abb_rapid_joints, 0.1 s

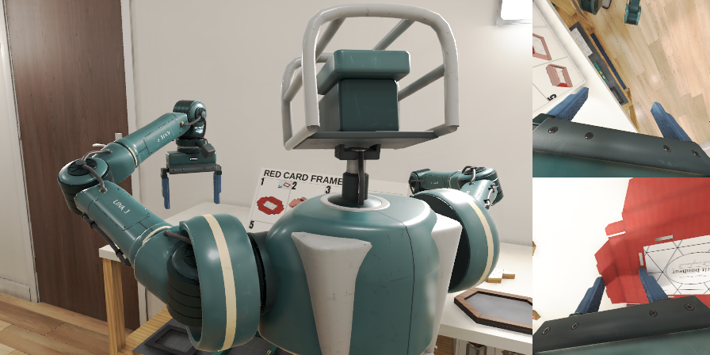R joints 106 61 -124 50 -82 90 -136, 447 -613 822, -21 -14 -97, 82 50 -25, 60. L joints 107 29 -78 82 -77 112 -123, 481 145 1027, 0 0 -100, 0 100 0, 110. Torso joints 257. Base. Camera -454 350 1287, 90 -38 -21, -39 -92 1
T_ROB_R: MoveAbsJ [105.7,60.8,-123.9,49.7,-81.7,90.2,-135.6], vmax, fine, tool0;
T_ROB_R: g_MoveTo 60.3;
T_ROB_L: MoveAbsJ [107.2,29.5,-78.0,82.4,-77.0,111.8,-122.9], vmax, fine, tool0;
T_ROB_L: g_MoveTo 110.0;
Set_torso [257.0];
Set_base [0.0,0.0,0.0];

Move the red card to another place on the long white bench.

T_ROB_R: MoveAbsJ [102.8,58.0,-124.8,46.6,-81.6,90.5,-136.0], vmax, fine, tool0;
T_ROB_R: g_MoveTo 56.0;
T_ROB_L: MoveAbsJ [107.3,28.8,-78.1,81.6,-77.0,112.0,-123.0], vmax, fine, tool0;
Set_torso [256.0];
